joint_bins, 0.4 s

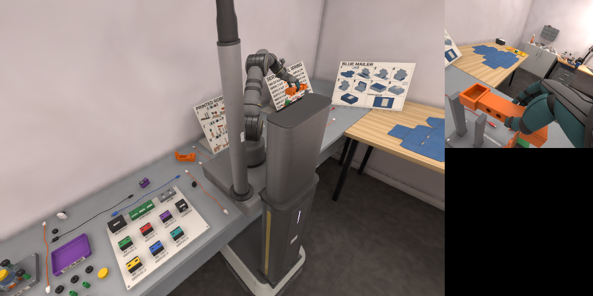R joints 56 42 -3 68 136 -77 -37, 221 -518 274, -1 -43 -90, -100 -1 2, 22, tips 13 20 105, 20 55 106, 5 55 105. Torso joints 585. Base. Camera -447 463 785, 66 -42 -62, -61 -78 -11

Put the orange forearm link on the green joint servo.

127 133 128 135 126 136 137 23 128 128 128 128 128 128 128 128 128 128 128 128 128
